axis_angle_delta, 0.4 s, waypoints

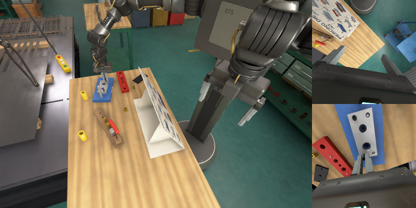R 427 -620 917, 0 0 -100, 72 -69 0, 9. L 510 132 1317, 0 0 -100, 0 100 0, 110. Base. Camera 845 163 1635, -52 -40 -76, -67 74 6

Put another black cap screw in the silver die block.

right position: 0.0 0.0 -0.4; gripper: 0.0
left position: 0.0 0.1 0.1; rotation: -0.32 -0.21 -0.92 0.4
base: 0.0 0.0 0.0
